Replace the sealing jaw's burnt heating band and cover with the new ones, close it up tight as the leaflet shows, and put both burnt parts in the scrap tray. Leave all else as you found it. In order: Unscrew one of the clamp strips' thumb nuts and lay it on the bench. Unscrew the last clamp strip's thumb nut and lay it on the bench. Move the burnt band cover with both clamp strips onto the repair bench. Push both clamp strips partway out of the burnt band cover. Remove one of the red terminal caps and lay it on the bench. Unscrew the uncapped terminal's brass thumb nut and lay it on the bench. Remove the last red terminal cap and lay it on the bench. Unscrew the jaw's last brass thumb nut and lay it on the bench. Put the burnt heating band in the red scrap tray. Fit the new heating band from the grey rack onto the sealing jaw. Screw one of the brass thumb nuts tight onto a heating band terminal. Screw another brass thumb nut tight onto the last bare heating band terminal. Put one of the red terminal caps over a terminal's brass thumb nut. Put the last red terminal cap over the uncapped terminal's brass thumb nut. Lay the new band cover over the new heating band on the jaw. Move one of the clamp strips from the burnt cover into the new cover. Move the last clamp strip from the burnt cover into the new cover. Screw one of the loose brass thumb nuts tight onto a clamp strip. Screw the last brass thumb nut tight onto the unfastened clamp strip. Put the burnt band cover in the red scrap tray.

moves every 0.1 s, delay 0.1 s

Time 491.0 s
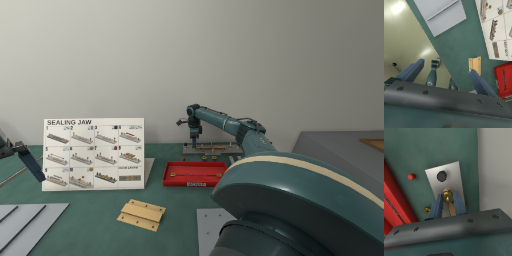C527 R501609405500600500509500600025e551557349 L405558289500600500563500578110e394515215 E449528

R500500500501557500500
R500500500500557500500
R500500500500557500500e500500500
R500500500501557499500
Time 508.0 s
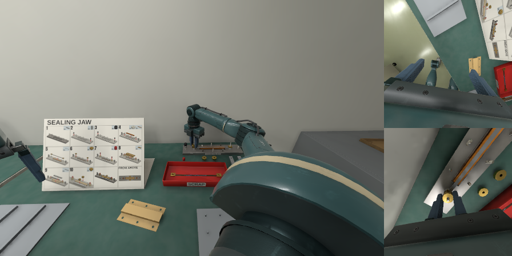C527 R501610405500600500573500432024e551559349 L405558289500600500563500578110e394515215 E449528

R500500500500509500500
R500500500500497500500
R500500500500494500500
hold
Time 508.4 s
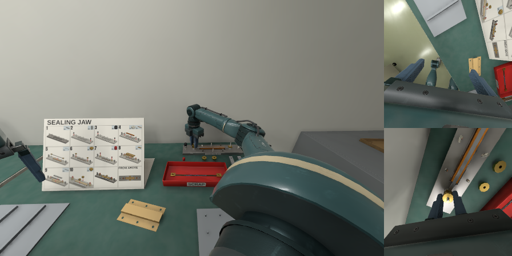C527 R501610405500600500566500425024e550559349 L405558289500600500563500578110e394515215 E449528

hold
hold
R500500500500499500511
hold
hold
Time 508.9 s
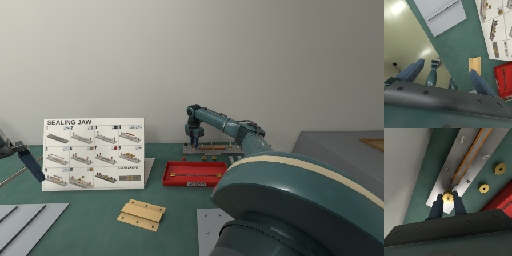C527 R501610405500600500567500426023e550559349 L405558289500600500563500578110e394515215 E449528

hold
hold
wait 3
R499500500
hold
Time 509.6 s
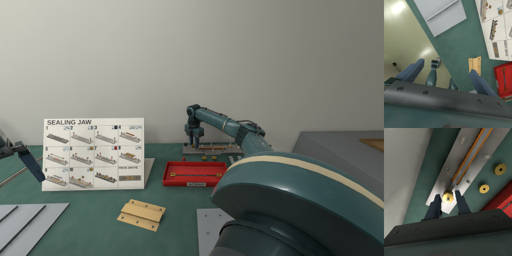C527 R501610405500600500568500427034e550559349 L405558289500600500563500578110e394515215 E449528

hold
hold
R500492500
R502484499500498500500
R510477498500492500500
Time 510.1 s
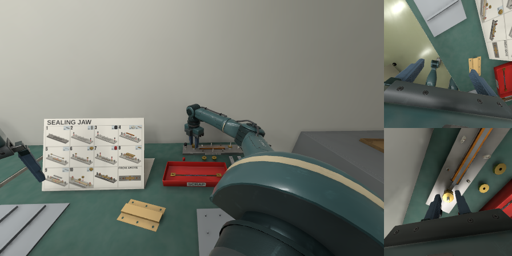C527 R501608405500600500568500427034e550559349 L405558289500600500563500578110e394515215 E449528

R522474496500484500500
R537479492500478500500
R549487489499473500500
R555493489499471500500
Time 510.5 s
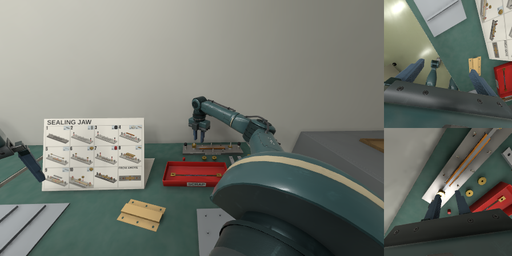C527 R511599403500600501583500444034e560554347 L405558289500600500563500578110e394515215 E449528

R556497488499472500500
R555501488499472500500
R555503488499471500500
R555505488499471500500e525471475
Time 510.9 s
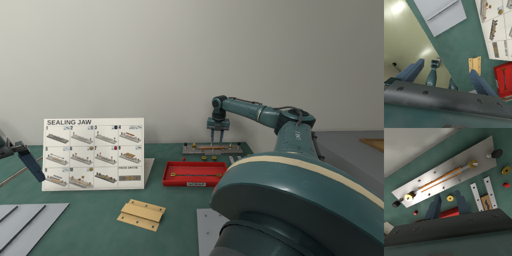C527 R535597398500600500599500484034e578541337 L405558289500600500563500578110e394515215 E449528

R555507488499471500500e521476475
R555510489500471500500e517481478
R554513489500472500500e514486480
R547515490499475500500e510492485
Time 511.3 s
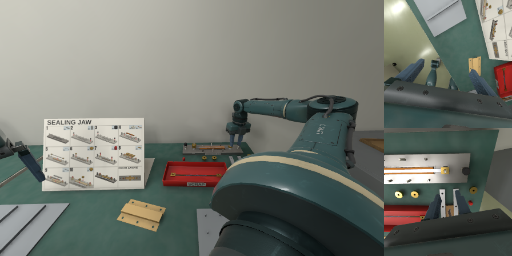C527 R560601393500600500596500529034e588529325 L405558289500600500563500578110e394515215 E449528

R539517492499478500500e507498490
R525517495500483500500
R514515497500488500500
R505508498
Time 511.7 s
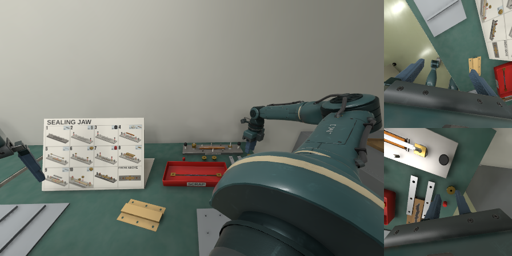C527 R577608390500600500581500558034e591527321 L405558289500600500563500578110e394515215 E449528

hold
R500500500500500499500
hold
R500501501
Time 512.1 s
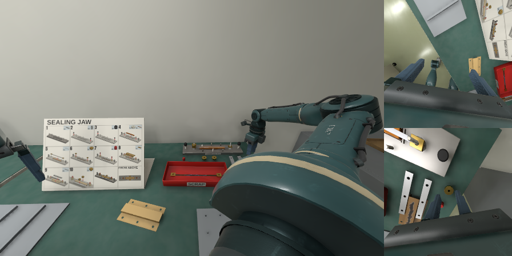C527 R578610389500600500578500562034e592528321 L405558289500600500563500578110e394515215 E449528

R500507502
R501514504
R501516503
R500514501
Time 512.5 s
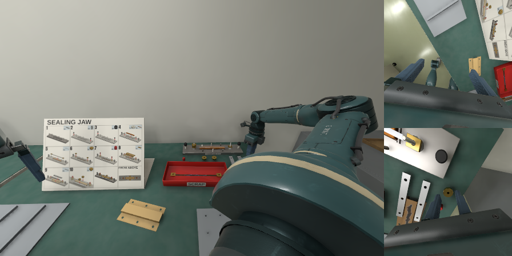C527 R578613390500600500578500562034e591529322 L405558289500600500563500578110e394515215 E449528

R500509500
hold
R500501500
R500500500500500500484
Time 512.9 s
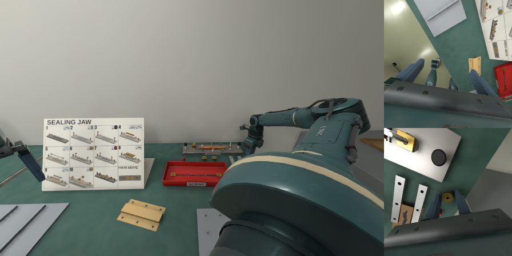C527 R578617391500600500578500562034e590530324 L405558289500600500563500578110e394515215 E449528

hold
R500500500
hold
hold
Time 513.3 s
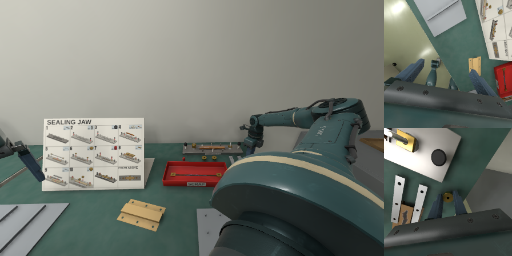C527 R578617391500600500578500562025e590530324 L405558289500600500563500578110e394515215 E449528

hold
R500493500500494500500
R499486501500486500500
R495477503500474500500
R489471506500462501500
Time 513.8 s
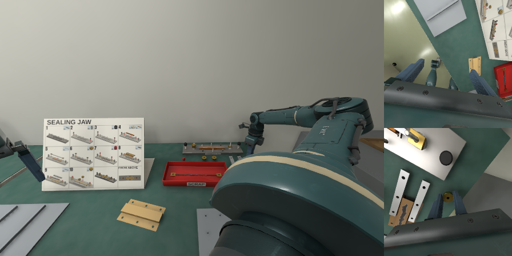C527 R578613391501600500567500574025e590530323 L405558289500600500563500578110e394515215 E449528

R483471511500455501500
R478476516499453500500
R473482519499452500500
R470488521500451500500
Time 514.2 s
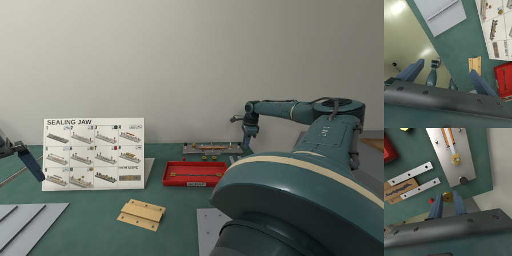C527 R570601396500600500505500600025e589531324 L405558289500600500563500578110e394515215 E449528

R470494521500453500500
R472500519500457500500
R479505514500466500500
R488507508500477500500
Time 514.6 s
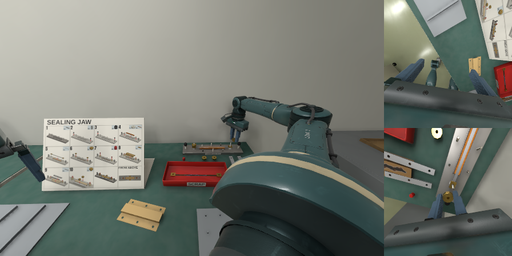C527 R557599405500600500440500580025e582538333 L405558289500600500563500578110e394515215 E449528

R495505503500488501500
hold
R500500500
hold
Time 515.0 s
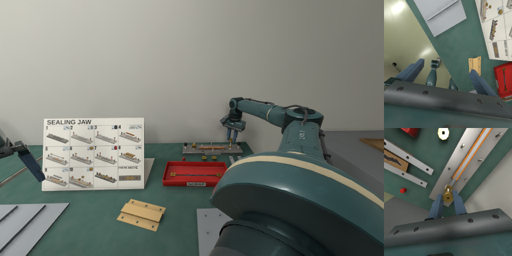C527 R555601406500600500429500570025e579541336 L405558289500600500563500578110e394515215 E449528

hold
R500502500501501499500
R500504501501502499500
R501505501
R500506500
R500504500
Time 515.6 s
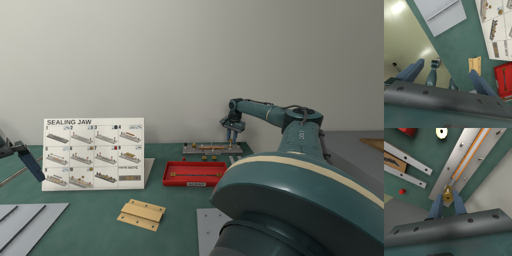C527 R555602407501600501430500571025e579541336 L405558289500600500563500578110e394515215 E449528

hold
R500500500
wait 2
R500504500
R500508500
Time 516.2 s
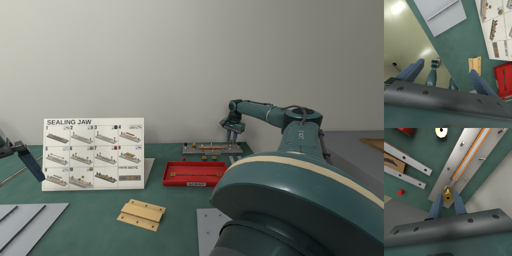C527 R555603407501600501430500571025e579541336 L405558289500600500563500578110e394515215 E449528

R500510500
R500509500
R500506500
R500503500500504500500
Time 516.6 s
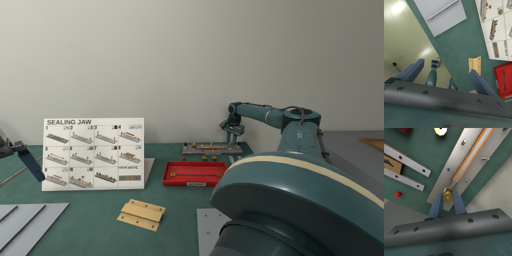C527 R555607407500600501430500571025e579541336 L405558289500600500563500578110e394515215 E449528

R500501500500524500500
R500501500500546500500
R500501500500555500500
R500501500500557500500
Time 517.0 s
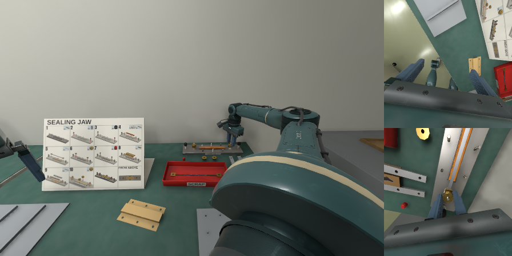C527 R555608407500600500460500592025e579541336 L405558289500600500563500578110e394515215 E449528

R500501500501557500500
R500501500501557500500
R500501499500557500500
R500501499500557500500
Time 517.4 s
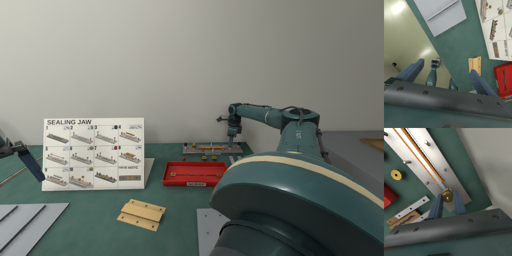C527 R555608407500600500545500589025e579541336 L405558289500600500563500578110e394515215 E449528

R500501499500557499500
R500501499500557499500
R500501499500557500500
R500501499501557500500
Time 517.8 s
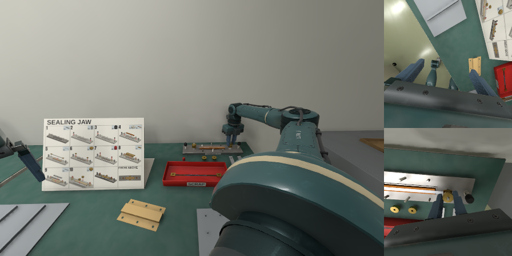C527 R555608407500600500597500523024e578541336 L405558289500600500563500578110e394515215 E449528

R500501500501557499500
R500501500500557499500
R500501500500557499500
R500501500500557499500
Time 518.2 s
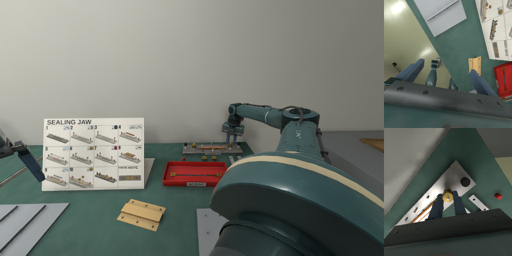C527 R555608407500600500580500439024e578541336 L405558289500600500563500578110e394515215 E449528

R500501500501557499500
R500501500501549499510
R500501500500509500509
R500501500499466500500
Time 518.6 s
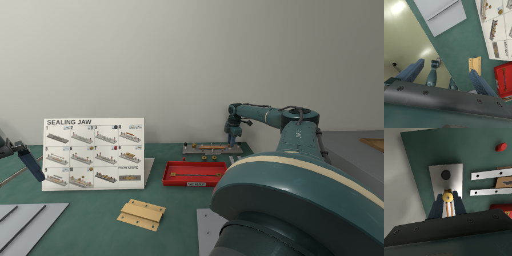C527 R555608407500600500509500400024e578541336 L405558289500600500563500578110e394515215 E449528

R500500500500446500500
R500499500500443500500
R501499500499443500500
R500500500499443501500
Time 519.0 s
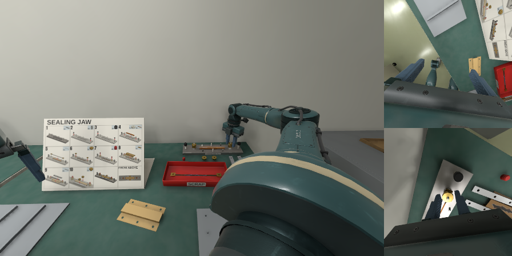C527 R555608407500600500570500428033e579541336 L405558289500600500563500578110e394515215 E449528

R500500500499443501500
R500500500500443500500
R500500500500443500500
R500500500499443500500
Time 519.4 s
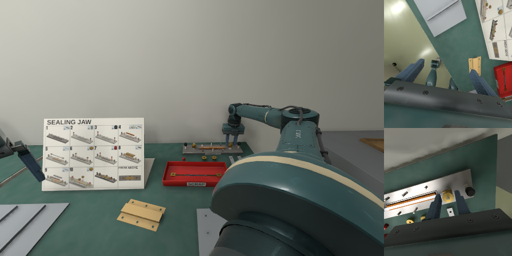C527 R555608407500600500600500508033e578541336 L405558289500600500563500578110e394515215 E449528

R500500500499443501500
R500500500500443501500
R500500500500443500500
R500500500500443500500
